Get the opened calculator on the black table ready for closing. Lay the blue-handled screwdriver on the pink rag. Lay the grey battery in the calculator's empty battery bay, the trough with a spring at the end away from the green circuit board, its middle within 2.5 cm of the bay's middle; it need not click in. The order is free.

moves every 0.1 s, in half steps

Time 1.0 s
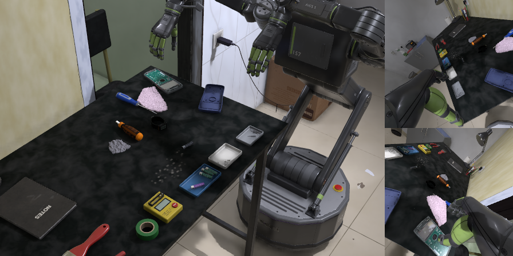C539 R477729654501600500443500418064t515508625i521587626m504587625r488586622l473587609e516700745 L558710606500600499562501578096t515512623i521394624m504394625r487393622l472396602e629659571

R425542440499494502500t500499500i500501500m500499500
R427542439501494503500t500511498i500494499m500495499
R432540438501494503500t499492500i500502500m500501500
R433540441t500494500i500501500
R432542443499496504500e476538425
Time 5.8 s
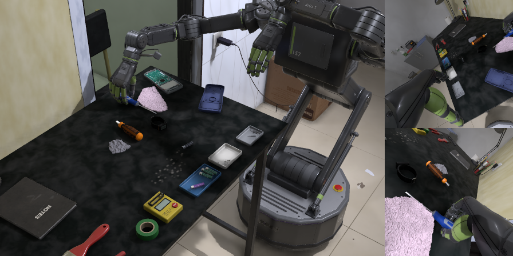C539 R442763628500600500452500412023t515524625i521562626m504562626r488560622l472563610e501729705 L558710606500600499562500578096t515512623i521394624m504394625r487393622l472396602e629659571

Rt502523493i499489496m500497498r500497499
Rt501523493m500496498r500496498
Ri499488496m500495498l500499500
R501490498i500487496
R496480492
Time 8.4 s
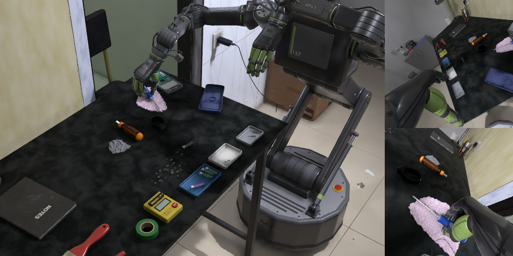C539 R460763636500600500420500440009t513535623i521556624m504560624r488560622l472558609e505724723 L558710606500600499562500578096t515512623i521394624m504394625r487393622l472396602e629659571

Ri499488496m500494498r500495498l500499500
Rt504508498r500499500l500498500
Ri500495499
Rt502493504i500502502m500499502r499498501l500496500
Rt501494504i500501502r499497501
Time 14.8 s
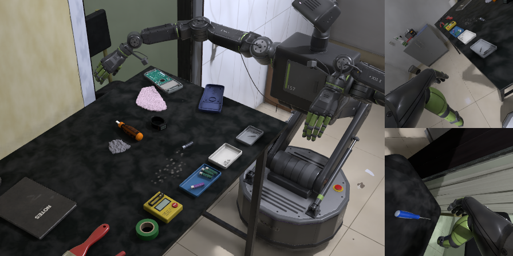C539 R407803726461587531438500421070t515504625i521589625m504589625r488590622l473589609e512747740 L605752574500600499562501578096t515512623i521394624m504394625r487393622l472396602e686717555

R503538499e500540500 L503540499e498538499
R501534498e500538500 L501538498e498538499
R501536498e498538499 L501538498e498538499
R503536499e500538500 L501534498e497536501
R501536498e500540500 L501536498e497538501
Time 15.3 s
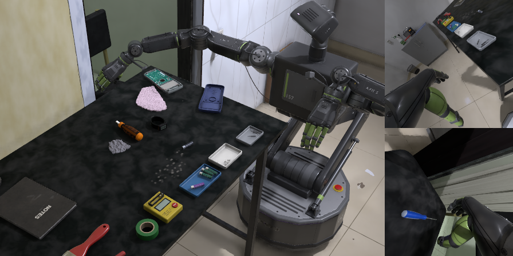C539 R407814726461587530438500421070t515504625i521589625m504589625r488590622l473589609e512757740 L605763574500600499562501578096t515512623i521394624m504394625r487393622l472396602e686728555

R500536500e498542499 L501540498e498540499
R501540498e498542499 L501542498e498540499
R501538498e500542500 L501540498e500538500
R501536498e500542500 L501538498e500538500
R501532498e500540500 L501536498e498538499
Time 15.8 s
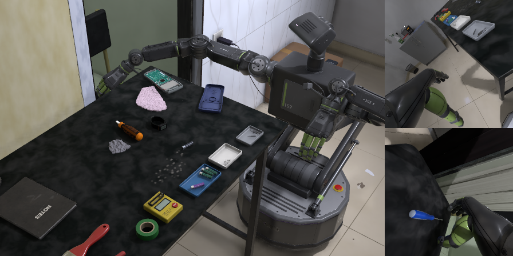C539 R407824726461587530438500421070t515504625i521589625m504589625r488590622l473589609e512769740 L605773574500600499562501578096t515512623i521394624m504394625r487393622l472396602e686739555

R501528498e500536500 L501530498e497534501
R500522500e500532500 L501522498e499528502
R502512501e500520500 L501514498e499518502
hold
R501498498
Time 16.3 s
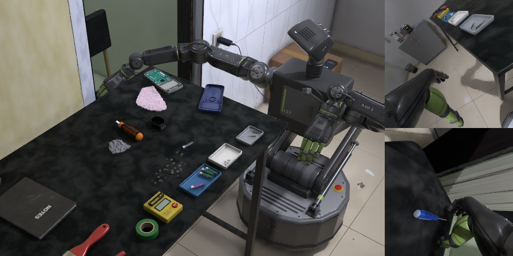C539 R407829726461587530438500421070t515504625i521589625m504589625r488590622l473589609e512775740 L605778574500600499562501578096t515512623i521394624m504394625r487393622l472396602e686745555

hold
hold
hold
R503508497499498497500
R504520493498494493500
R505538485493490489500
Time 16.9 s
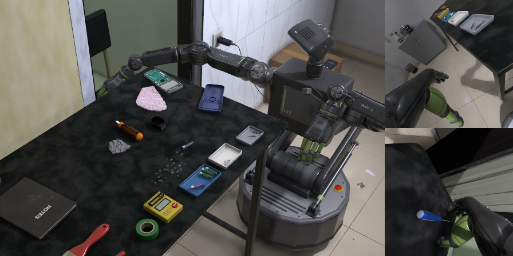C539 R408832726462588529440501420070t515504625i521589625m504589625r488590622l473589609e512776739 L605778574500600499562501578096t515512623i521394624m504394625r487393622l472396602e686745555

R507548479490488486500
R505542483493490489500
R506532489496494492500
R504528495
R501528496
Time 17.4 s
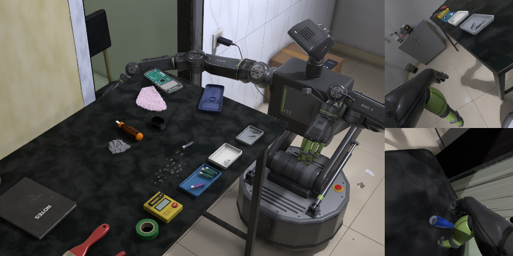C539 R409844722468593521446501416070t515504625i521589625m504589625r488590622l473589609e508784733 L605778574500600499562501578096t515512623i521394624m504394625r487393622l472396602e686745555

R501526498500500500500
R503522499
R502510501
hold
L500500500
hold
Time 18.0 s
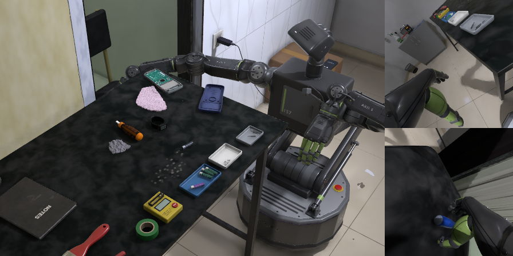C539 R409847722468593520446500416070t515504625i521590625m504589625r488590622l473589609e508786732 L605778574500600499562501578096t515512623i521394624m504394625r487393622l472396602e686745555

Rt500505500i500495500m500495500r500495500l500497500
R501500498l500497500
R501498498i500495500m500495500r500495500l499499499
Rt500504500i500495500m500495500r500495500l499502499
Rt500504500i500495500m500495500r500495500l499503498
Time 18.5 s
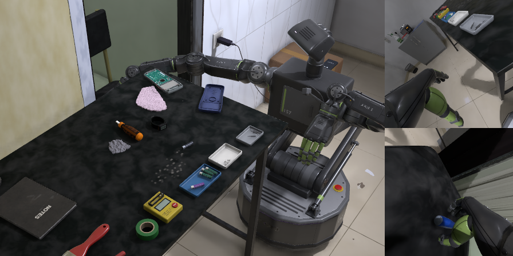C539 R409847722468593520446500416058t515510625i520585625m504582626r488582622l473582611e508786732 L605778574500600499562501578096t515512623i521394624m504394625r487393622l472396602e686745555

Rt500504500i500495500m500495500r500495500l499504498
Rt500504500i501495500m500495500r500495500l499508498
Rt500504500i501495500m500494500r500495500
Rt500504500i500495500m500494500r500495500
Rt500504500i500495500m500494500r500495500
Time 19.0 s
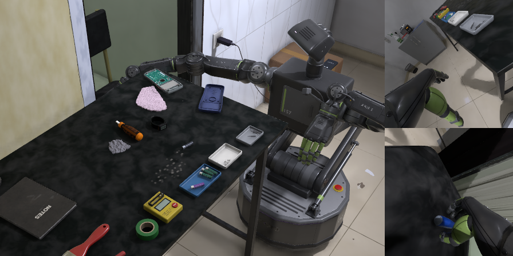C539 R409847722468593521446500416045t515516625i521579625m504573626r488574622l472590609e508786732 L605778574500600499562501578096t515512623i521394624m504394625r487393622l472396602e686745555

R500498500t500504500i500495500m500494500r500495500
R500488500t500504500i500495500m500494500r500495500
R501476498t500504500i500495500m500494500r500495500
R503462499t500504500i500495500m500494500r500495500
R502450501t500504500i500495500m500494500r500495500
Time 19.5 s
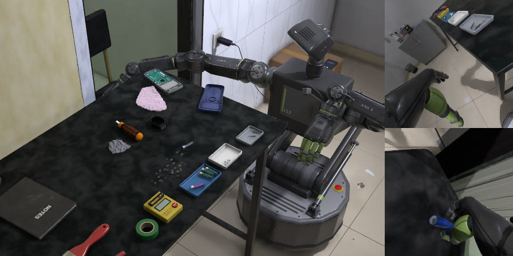C539 R409843722469593521446500416031t515522625i521571625m504564626r488567622l472590609e508784733 L604778574500600499562501578096t515512623i521394624m504394625r487393622l472396602e686745555

R505432504t500504500i500495500m500494500r500495500
R507420504t500505500i500495500m500494500r500495500
R506414506t500505500i500495500m500494500r500495500
R504420506t500505500i500495500m500494500r500495500
R506442502t500505500i500495500m500494500r500495500
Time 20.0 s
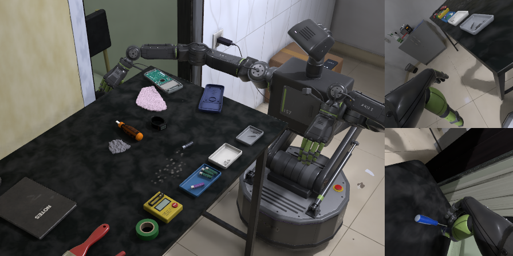C539 R411821724468593521446500416014t515529625i521563625m504554626r488558622l472590609e510777737 L605778574500600499562501578096t515512623i521394624m504394625r487393622l472396602e686745555

R505464497t500505500i500495500r500494500
R503482499t500505500i500495500m500497499r500494500
Rt499505500i500495500r500495500
R501498498t499505500i500495500
Rt500505500i500495500
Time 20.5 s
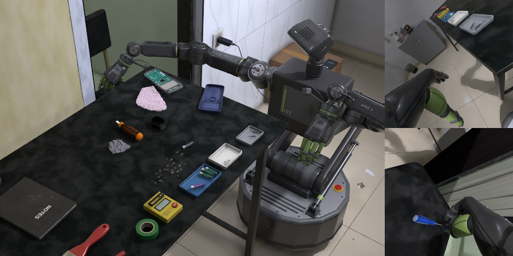C539 R411818724469593521446500416002t515536625i521556626m504550625r488551622l472590609e511776738 L605778574500600499562501578096t515512623i521394624m504394625r487393622l472396602e686745555

Rt500505500i500495500
Rt500505500
R499504497t500489499i500515500m500515500r499514500l501478500
R497516495t500477499i501525500m500522500r498527500l500490500
R496536494t500471499i500526500m500525500r498530500l501502499
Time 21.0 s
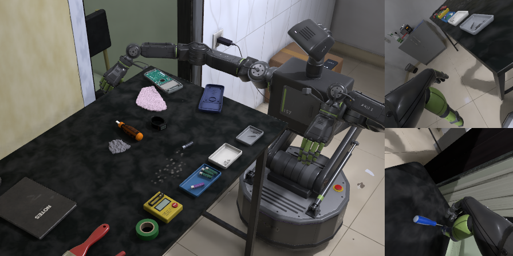C539 R411821723469593521446500416029t515525624i521571626m504567625r486571622l472577610e511777737 L605778574500600499562501578096t515512623i521394624m504394625r487393622l472396602e686745555

R493560496498498499500t500479500i500519499m500517500r501518500l500512499
R491574495m500513500r502509499
R492574493499500497500
R496558492l500501500
R502540494r500501500
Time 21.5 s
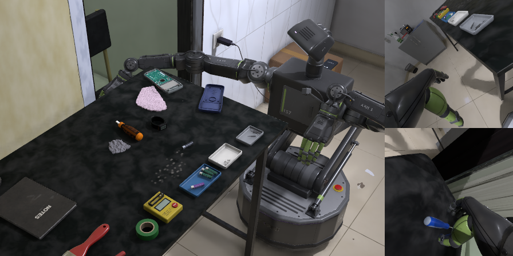C539 R409838722470593519447500415060t515509624i521584625m504584625r488584621l472587609e507784732 L604778574500600499562501578096t515512623i521394624m504394625r487393622l472396602e686745555

R503530499
R503528499e498506493
R503526499
R503522499
R503516499
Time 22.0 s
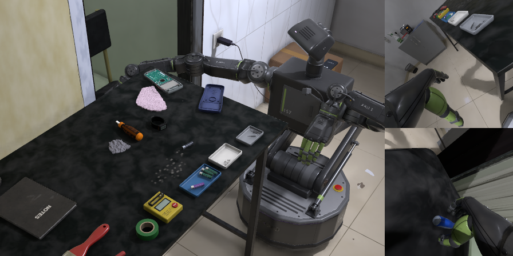C539 R409846722470593519446500416060t515509624i521584625m504584625r488585622l472587609e507786731 L605778574500600499562501578096t515512623i521394624m504394625r487393622l472396602e686745555

hold
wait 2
Rt500505500i500495500m500495500r500495500l500495500
hold
Rt500505500i500495500m500495500r500495500l500495500
Rt500504500i500495500m500495500r500495500l500495500
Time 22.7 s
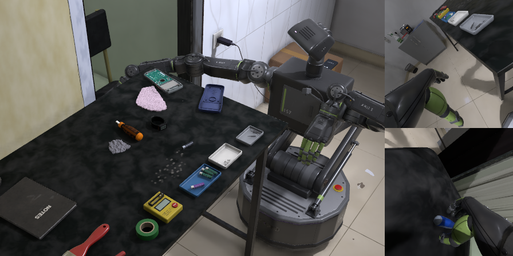C539 R409847722470593519446500416051t515513625i521579625m504579625r488580622l472581609e507786730 L605778574500600499562501578096t515512623i521394624m504394625r487393622l472396602e686745555

Rt500504500i500495500m500495500r500495500l500495500
Rt500504500i500495500m500495500r500495500l500495500
Rt500504500i500495500m500495500r500495500l500495500
Rt500504500i500495500m500495500r500495500l500495500
Rt500505500i500495500m500495500r500495500l500495500
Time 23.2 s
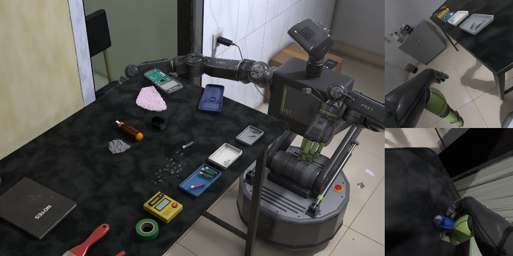C539 R409847722470593519446500416037t515519625i521571625m504571625r488572622l472573609e507786730 L605778574500600499562501578096t515512623i521394624m504394625r487393622l472396602e686745555

Rt500505500i500495500m500495500r500495500l500495500
Rt500505500i500495500m500495500r500495500l500495500
Rt500505500i500495500m500495500r500495500l500495500
Rt500505500i500495500m500495500r500495500l500495500
Rt500506500i500495500m500495500r500495500l500494500
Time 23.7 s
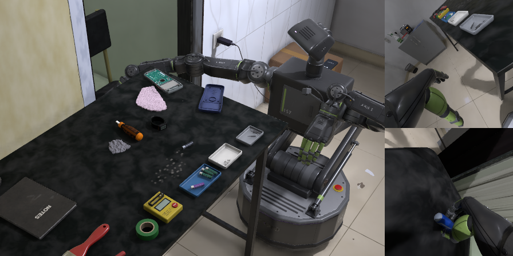C539 R409847722470593519446500416024t515526625i521564625m504564625r488565622l472566609e507786730 L605778574500600499562501578096t515512623i521394624m504394625r487393622l472396602e686745555

Rt500501500i500495500m501500500r500495500l501494500
Rt500505498i500498499m500499499r500495500
Rt500512496i500496498m500497498
Rt501519494i499493497m500495498
Ri499491497
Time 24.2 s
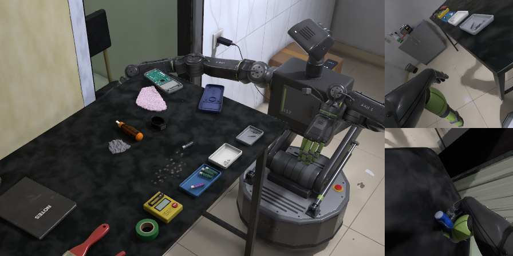C539 R409847722470593519446500416019t516529624i521563625m504563625r488558622l473559609e507786730 L605778574500600499562501578096t515512623i521394624m504394625r487393622l472396602e686745555

Rm501494498r500497499
Rt500515496i500490497
R501492498
R501480498m500495498
R501468498
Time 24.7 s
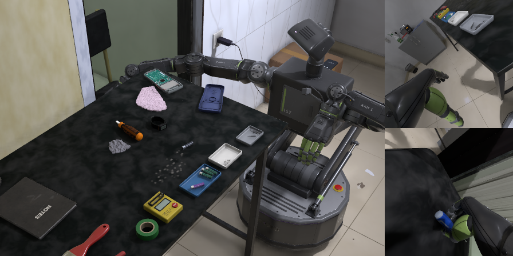C539 R409845722470593519447500416018t516529624i521562625m504562625r488557622l473559609e507786731 L604778574500600499562501578096t515512623i521394624m504394625r487393622l472396602e686745555

R503456499
R506442500
R510422501
R512412502
R512412502
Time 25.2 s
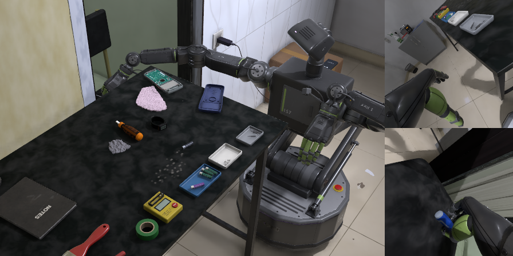C539 R411828722470593519446500416018t516529624i521562625m504562625r488557622l473559609e510778737 L605778574500600499562501578096t515512623i521394624m504394625r487393622l472396602e686745555

R506428500
R502452501
R501474498
hold
hold
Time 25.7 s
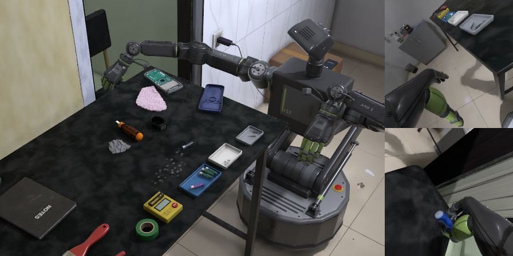C539 R412817722470593519446500416018t516529624i521562625m504562625r488557622l473559609e511776738 L605778574500600499562501578096t515512623i521394624m504394625r487393622l472396602e686745555

hold
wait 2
R501492498 L501494498
R501486498e500488500 L501488498e498488499
R500476500e500476500 L501478498e498478499
R500468500e500470500 L501470498e500470500
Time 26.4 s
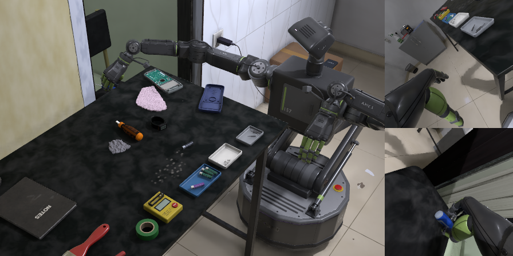C539 R412814722470593519446500416018t516529624i521562625m504562625r488557622l473559609e511773738 L604775574500600499562501578096t515512623i521394624m504394625r487393622l472396602e686743555

R503462499e500466500 L503464499e500464500
R503454499e500462500 L501456498e498460499
R501446498e499462497 L501450498e497456501
R501452498e497462497 L501456498e497458501
R501458498e499462497 L501460498e498460499
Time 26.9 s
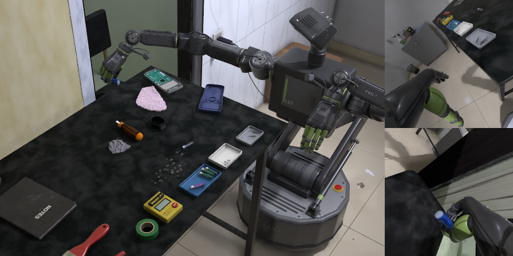C539 R412802722470593519447500416018t516529624i521562625m504562625r488557622l473559609e511763737 L605763574500600499562501578096t515512623i521394624m504394625r487393622l472396602e686732555

R501460498e500462500 L501462498e498460499
R501458498e500462500 L501460498e498460499
R501460498e500462500 L501462498e498460499
R501458498e498460499 L503462499e498460499
R500456500e498458499 L503458499e500458500
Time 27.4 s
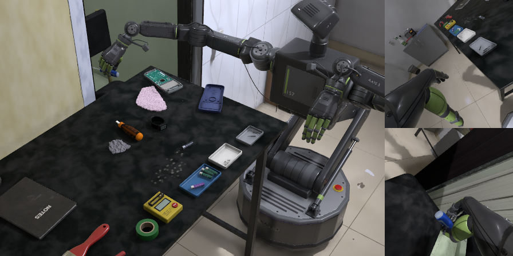C539 R412793722470593519446500416018t516529624i521562625m504562625r488557622l473559609e511752737 L605754574500600499562501578096t515512623i521394624m504394625r487393622l472396602e686721555

R501452498e500458500 L501456498e497454501
R503456499e500460500 L501458498e498456499
R503460499t499515496r500497499e500460500 L501462498e498460499
R501458498e500460500 L501460498e498458499
R501452498e499460497 L501456498e498456499
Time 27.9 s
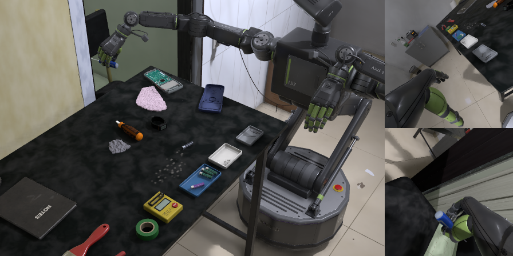C539 R412780722470593519446500416018t516529624i521562625m504562625r487557622l473559609e511740738 L605741574500600499562501578096t515512623i521394624m504394625r487393622l472396602e686709555

R501456498e498460499 L503458499e498458499
R503458499e500458500 L503460499e498458499
R503456499e500458500 L501458498e498456499
R500454500e498458499 L501456498e497454501
R501456498e499458497 L501456498e498456499
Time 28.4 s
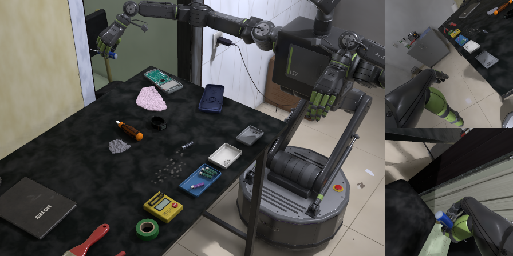C539 R412768722470593519446500416018t516529624i521562625m504562625r487557622l473559609e511728737 L605729574500600499562501578096t515512623i521394624m504394625r487393622l472396602e686697555

R501454498e500458500 L501458498e498456499
R503452499e500458500 L503456499e497456501
R503456499e500458500 L503458499e498458499
R503456499e500458500 L503458499e498458499
R502456501e498458499 L501458498e498456499
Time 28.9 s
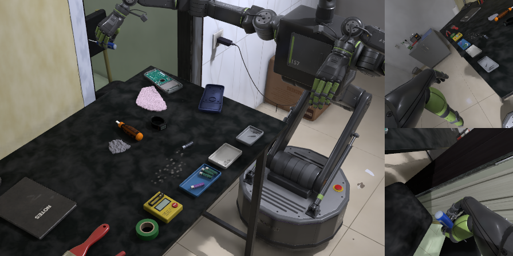C539 R412757722470593519446500416018t516529624i521562625m504562625r487557622l473559609e511716738 L605719574500600499562501578096t515512623i521394624m504394625r487393622l472396602e686686555

R501460498e500458500 L501462498e498456499
R501468498e500460500 L500470500e500460500
R503476499e500472500 L503478499e500472500
R503484499e500486500 L503486499e498486499
R503492499
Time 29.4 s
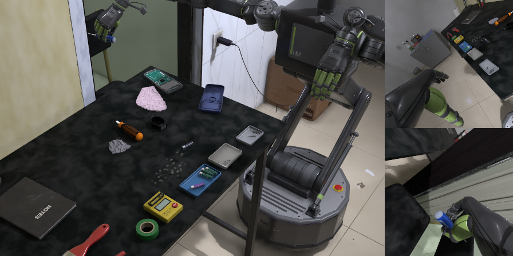C539 R412749722470593519446500416018t516529624i521562625m504562625r487557622l473559609e511708738 L604711574500600499562500578096t515512623i521394624m504394625r487393622l472396602e686677555

hold
hold
hold
R509492484500502500500
R519492466500504500500t498515496
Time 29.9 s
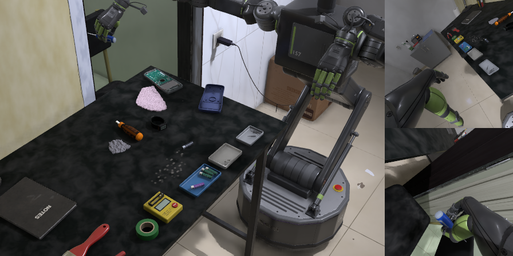C539 R413748720470593519446500416018t516529624i521562625m504562625r487557622l473559609e511707739 L604710574500600499562501578096t515512623i521394624m504394625r487393622l472396602e686677555

R533492441500508500500
R546490416500512500500
R552488403500514500500
R551488401500514500500
R549490398498514499500 L501498498
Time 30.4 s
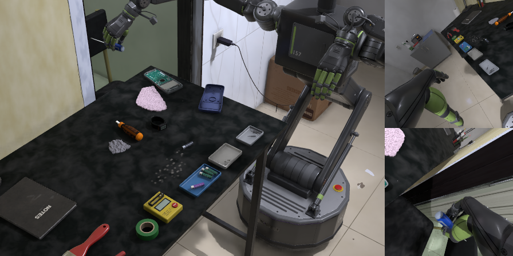C539 R425746697472593524436501423019t515529624i521562625m504562625r487557622l473559609e516701744 L605710574500600499562501578096t515512623i521394624m504394625r487393622l472396602e686677555

R549492398498514499500
R554490404498514499500
R556488409500516500500
R554492410500516500500
R550498409500514500500
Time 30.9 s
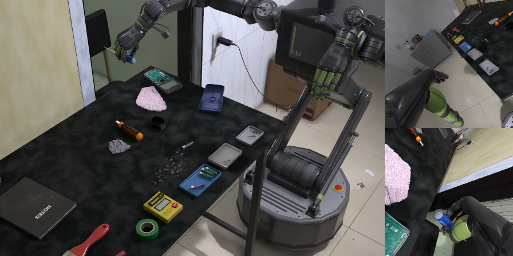C539 R438745673475593526427500432019t515529624i521562625m504562625r487557622l473559609e511707739 L604710574500600499562501578096t515512623i521394624m504394625r487393622l472396602e686677555

R550502409500514500500
R555506408500514500500e466548435
R556510409500514500500e469544427
R556514411500514500500r501496498
R554522410500516500500
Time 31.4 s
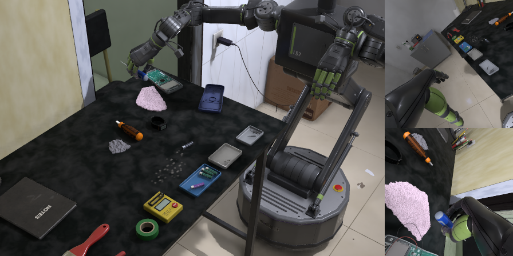C539 R454749646480593529417500444019t515529624i521562625m504562625r488557621l473559609e503720720 L604710574500600499562501578096t515512623i521394624m504394625r487393622l472396602e686677555

R553526408500514500500
R551528411500514500500
R548526421500514500500
R538520441500510500500
R525510462
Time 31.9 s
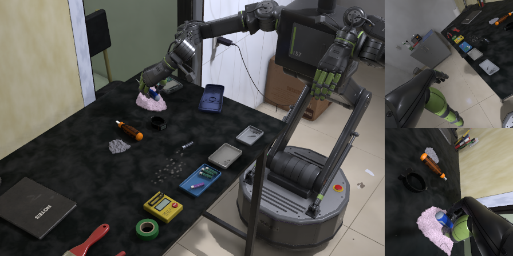C539 R466756625483593532411500454019t515529624i521562625m504562625r488556621l473559609e500730696 L604710574500600499562500578096t515512623i521394624m504394625r487393622l472396602e686677555

R512502483500502500500
hold
Rt500516495r501498499
hold
R502498501
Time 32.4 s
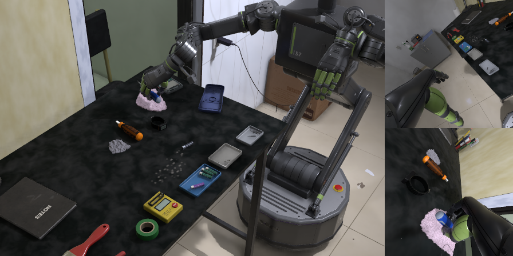C539 R467756624484593532411500454018t515529624i521562625m504562625r488556621l473559609e500731694 L604710574500600499562500578096t515512623i521394624m504394625r487393622l472396602e686677555

hold
R503498503
hold
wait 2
R501510503
R499522502
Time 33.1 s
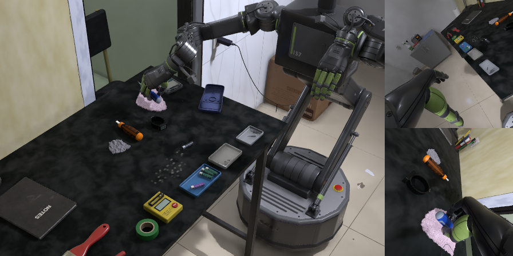C539 R467756624483593532411500454018t515529624i521562625m504562625r488556621l473559609e501732694 L604710574500600499562500578096t515512623i521394624m504394625r487393622l472396602e686677555

R499526502
R501522503
R503514503
R502502501500500500500t501516496r500499499
hold
